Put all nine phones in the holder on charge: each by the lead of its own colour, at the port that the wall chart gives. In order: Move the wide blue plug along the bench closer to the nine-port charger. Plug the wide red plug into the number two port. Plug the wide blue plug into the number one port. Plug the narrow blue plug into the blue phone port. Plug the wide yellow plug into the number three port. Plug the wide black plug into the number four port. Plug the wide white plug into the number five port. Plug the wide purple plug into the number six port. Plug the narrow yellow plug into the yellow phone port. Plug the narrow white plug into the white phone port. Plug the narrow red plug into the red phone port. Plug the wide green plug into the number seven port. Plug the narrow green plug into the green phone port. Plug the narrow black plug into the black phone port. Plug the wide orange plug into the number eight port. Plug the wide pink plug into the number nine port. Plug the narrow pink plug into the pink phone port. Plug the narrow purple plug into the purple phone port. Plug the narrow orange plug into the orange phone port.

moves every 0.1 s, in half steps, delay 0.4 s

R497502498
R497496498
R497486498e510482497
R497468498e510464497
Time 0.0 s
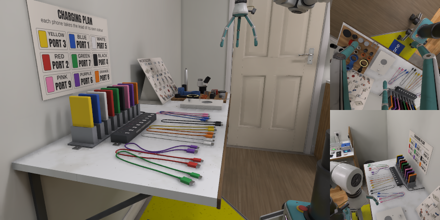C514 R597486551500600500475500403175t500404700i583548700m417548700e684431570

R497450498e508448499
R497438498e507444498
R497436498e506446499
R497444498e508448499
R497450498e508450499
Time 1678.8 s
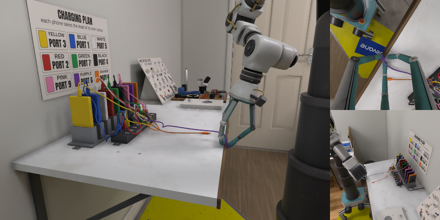C514 R548566409473596509408472528018t500483701i513507698m488507700e578466488

Rt500503497
hold
hold
Rt500503500
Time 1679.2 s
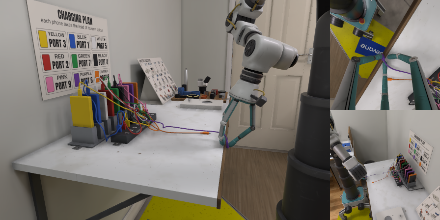C514 R548566409474596509408472528017t500485700i513507698m488507700e579466488

Rt500504501
Rt500504502
Rt500504502
Rt500505500
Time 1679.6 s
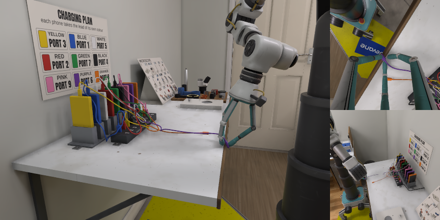C514 R548566409473596509408472528017t500484698i513507698m488507700e578466488

Rt500507498
Rt500505497
Rt500502497
Rt500501498
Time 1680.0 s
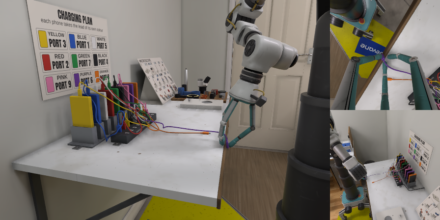C514 R548566409473596509408472528018t500483702i513507698m488507700e578466488

Rt500502497
Rt500504498
Rt500506499
Rt500505501
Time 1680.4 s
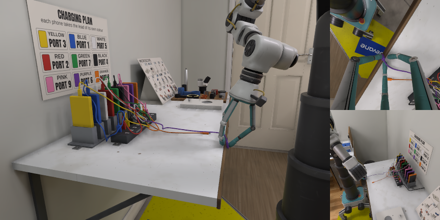C514 R548566409473596509408472528018t500483699i513507698m488507700e578466488

Rt500504502
Rt500504502
hold
Rt500506498
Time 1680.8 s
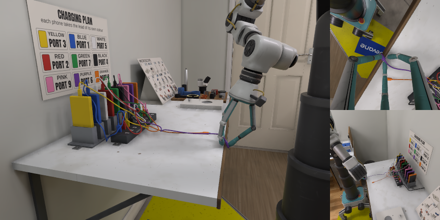C514 R548566409473596509408472528017t500484699i513507698m488507700e578466488

Rt500506497
Rt500503497
hold
Rt500503497
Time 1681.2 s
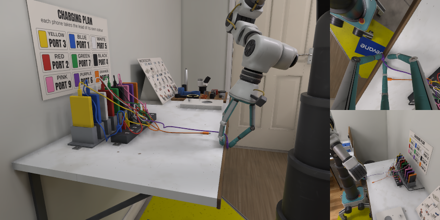C514 R548566409473596509408472528018t500483702i513507698m488507700e578466488

Rt500505497
Rt500506498
Rt500506500
Rt500504502
